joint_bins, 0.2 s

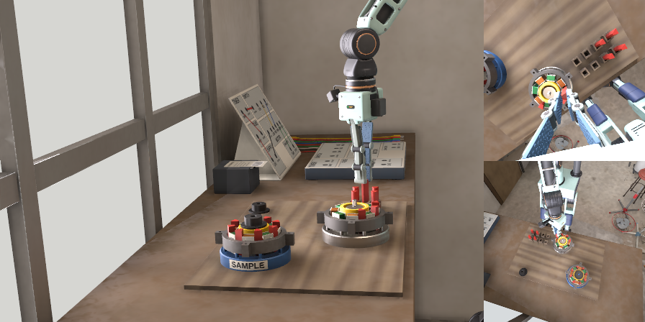R joints -2 22 20 121 -12 39 52, 408 137 144, 0 0 -100, -38 -92 0, 13. Torso joints 380. Base. Camera 272 1652 495, 26 -95 -20, -97 -25 -6

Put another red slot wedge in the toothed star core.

124 137 124 130 123 118 132 0 128 128 128 128
